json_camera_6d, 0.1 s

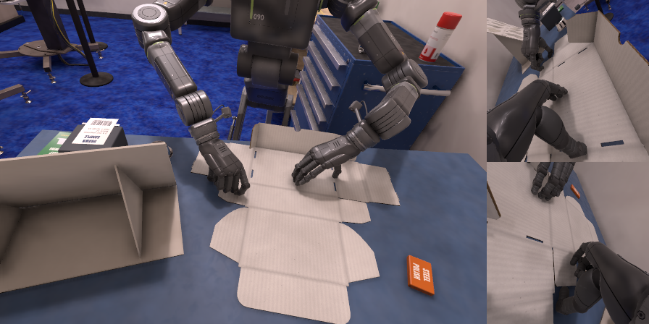R -44 74 648, -10 87 49, 80 36 -48, 28, tips 16 17 107, 16 77 108, 6 43 75, -10 40 66, -21 39 60. L 200 36 693, -10 74 67, 99 0 15, 96, tips 16 10 122, 21 -106 124, 4 -107 125, -13 -107 122, -28 -104 102. Base. Camera 503, 8 -72 -69
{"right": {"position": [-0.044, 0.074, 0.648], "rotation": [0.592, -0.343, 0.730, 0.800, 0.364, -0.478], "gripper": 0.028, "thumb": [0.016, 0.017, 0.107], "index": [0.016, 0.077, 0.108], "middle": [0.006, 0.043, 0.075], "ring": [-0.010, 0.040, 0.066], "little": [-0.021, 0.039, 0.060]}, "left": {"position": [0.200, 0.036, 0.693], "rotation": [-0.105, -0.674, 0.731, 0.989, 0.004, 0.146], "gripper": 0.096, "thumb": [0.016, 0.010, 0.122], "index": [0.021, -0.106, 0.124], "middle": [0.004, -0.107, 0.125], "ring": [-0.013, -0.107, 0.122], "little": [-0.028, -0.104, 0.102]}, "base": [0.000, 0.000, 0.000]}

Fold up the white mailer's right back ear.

{"right": {"position": [-0.037, 0.078, 0.649], "rotation": [0.594, -0.344, 0.728, 0.799, 0.364, -0.479], "gripper": 0.029, "thumb": [0.016, 0.017, 0.107], "index": [0.016, 0.077, 0.108], "middle": [0.006, 0.043, 0.074], "ring": [-0.010, 0.040, 0.066], "little": [-0.021, 0.039, 0.060]}, "left": {"position": [0.202, 0.046, 0.709], "rotation": [-0.103, -0.691, 0.716, 0.994, -0.038, 0.106], "gripper": 0.086, "thumb": [0.018, 0.008, 0.123], "index": [0.021, -0.106, 0.124], "middle": [0.005, -0.099, 0.128], "ring": [-0.013, -0.107, 0.122], "little": [-0.028, -0.104, 0.102]}, "base": [0.000, 0.000, 0.000]}
